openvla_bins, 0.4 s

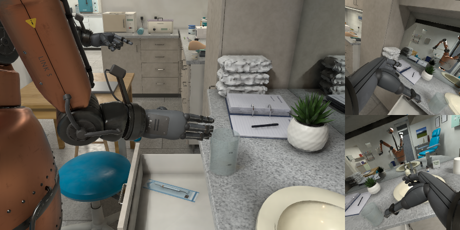R 29 8 560, 42 0 91, 89 17 -42, 81, tips 13 -10 103, 18 89 104, 3 89 105, -11 90 102. L -186 -252 1006, 80 52 -30, -54 41 -74, 61, tips 13 11 103, 13 -89 104, 5 -37 62, -9 -34 55. Camera 782, 0 -91 -41

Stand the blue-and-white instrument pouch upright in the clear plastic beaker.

128 155 139 128 128 128 255 128 128 128 128 128 128 128 128 128 128 128 128 127 154 139 128 128 128 192 128 128 128 128 128 128 128 128 128 128 128 128
